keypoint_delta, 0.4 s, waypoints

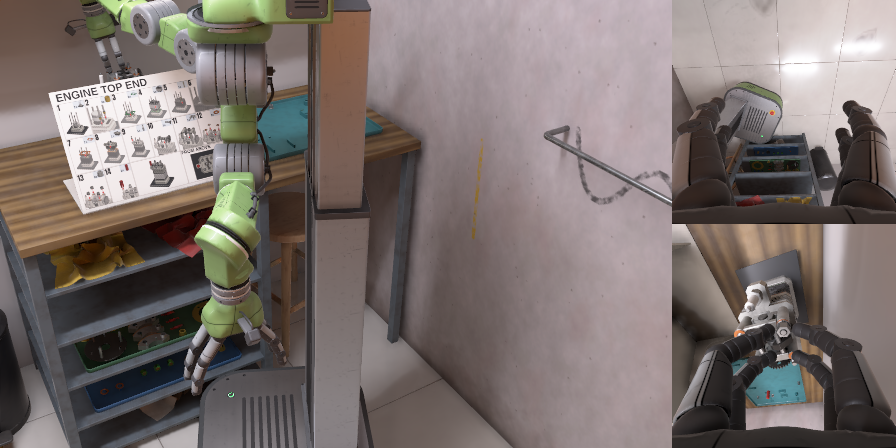R -596 753 1965, 18 98 7, -36 0 93, 19, tips 18 -17 146, 18 17 146, -18 17 146, -18 -17 147. L -144 857 896, 0 100 0, -88 0 -47, 126, tips 18 74 147, 18 -74 147, -18 -74 147, -18 74 147. Base. Camera 1782, 1 54 84, 100 -2 0

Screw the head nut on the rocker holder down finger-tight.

R506500502485502544447502490t500499500i500500500m500500500r500500500 L500500500500500500500500500 B500500500
